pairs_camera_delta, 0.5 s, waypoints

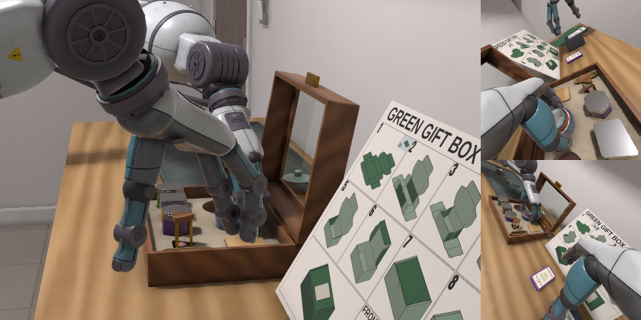R -56 78 715, -2 97 25, 74 -16 65, 119, tips 21 -14 152, 30 130 154, 6 130 155. L -10 83 1140, -1 97 23, -43 -21 88, 59, tips 22 -16 153, 29 -96 155, 6 -95 154. Base. Camera 423, 1 -97 -26

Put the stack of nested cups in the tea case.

R: position x=+0 y=+0 z=+0 thumb thumb_x=+0 thumb_y=+0 thumb_z=+0 index index_x=+0 index_y=+0 index_z=+0 middle middle_x=+0 middle_y=+0 middle_z=+0 | L: position x=+0 y=+0 z=+0 rotation rx=-0.1 ry=+0.0 rz=-0.1 grip=+17 thumb thumb_x=+0 thumb_y=+8 thumb_z=+0 index index_x=+0 index_y=-10 index_z=+0 middle middle_x=+0 middle_y=-10 middle_z=+0
